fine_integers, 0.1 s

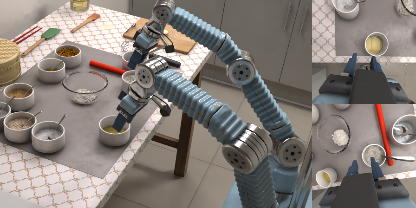R 625 -115 131, 35 9 -93, -8 -99 -13, 40. L 520 204 119, 37 -7 -93, -15 -99 1, 43. Camera 29 1337 1037, 27 -78 -56, -92 -38 9
62468,-11468,13076,-29755,1591,-5296,3985,52044,20366,11897,30324,-2272,5945,4253

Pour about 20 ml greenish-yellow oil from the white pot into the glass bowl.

67757,-9321,12429,-28627,2199,-7630,3984,53750,20278,10570,29727,-2897,7555,4253
